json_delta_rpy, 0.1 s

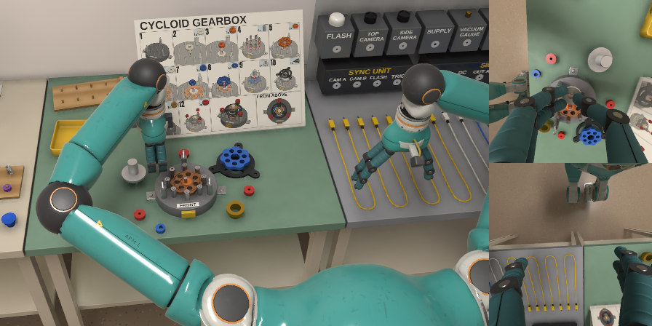R 346 -136 205, 0 0 -100, 0 100 0, 126, tips 0 -75 146, 12 74 147, -12 74 147. L 514 337 123, 0 0 -100, 100 7 0, 7, tips 0 12 144, 12 -12 146, -12 -13 146. Base. Camera -418 302 1081, 68 -12 -72, -13 -99 4

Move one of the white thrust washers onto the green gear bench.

{"left": {"position": {"x": -3.2, "y": 23.0, "z": -6.9}, "rotation": {"roll": -0.1, "pitch": -0.1, "yaw": 2.5}, "grip": 0.00}}
